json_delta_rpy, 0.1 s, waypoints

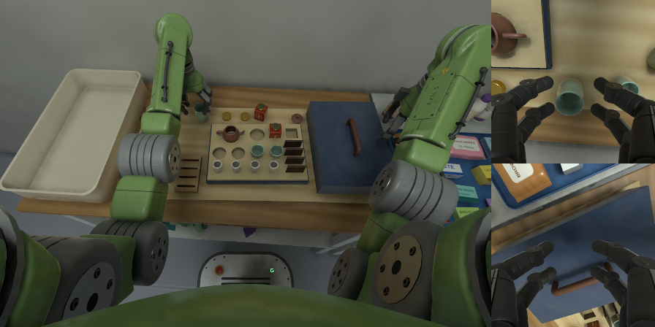R 487 -421 162, 0 0 -100, -92 40 0, 44, tips 18 -30 147, 18 30 147, -18 30 147, -18 -30 147. L 614 168 112, 0 -1 -100, 0 100 -1, 47, tips 19 32 146, 18 -31 146, -18 -31 147, -18 31 147. Base. Head 0 62. Camera 98 -1 685, 47 0 -88, 0 -100 0

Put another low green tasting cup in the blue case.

{"right": {"position": {"x": 0.2, "y": -0.4, "z": 0.1}, "rotation": {"roll": 0.0, "pitch": 0.0, "yaw": -0.4}, "thumb": {"thumb_x": 0.0, "thumb_y": -0.6, "thumb_z": -0.7}, "index": {"index_x": 0.0, "index_y": 0.5, "index_z": -0.4}, "middle": {"middle_x": 0.0, "middle_y": 0.5, "middle_z": -0.4}, "ring": {"ring_x": 0.0, "ring_y": 0.5, "ring_z": 0.3}}, "left": {"position": {"x": 5.9, "y": 35.1, "z": 1.3}, "rotation": {"roll": 0.9, "pitch": -0.6, "yaw": 0.7}, "thumb": {"thumb_x": 0.0, "thumb_y": -0.3, "thumb_z": 0.0}, "index": {"index_x": 0.0, "index_y": -0.2, "index_z": 0.0}, "middle": {"middle_x": 0.0, "middle_y": 0.4, "middle_z": 0.0}, "ring": {"ring_x": 0.0, "ring_y": -0.3, "ring_z": 0.0}}, "base": {"forward": 0.7, "left": -0.1, "turn_left": 0.0}, "head": {"pan": 0.2, "tilt": -0.1}}
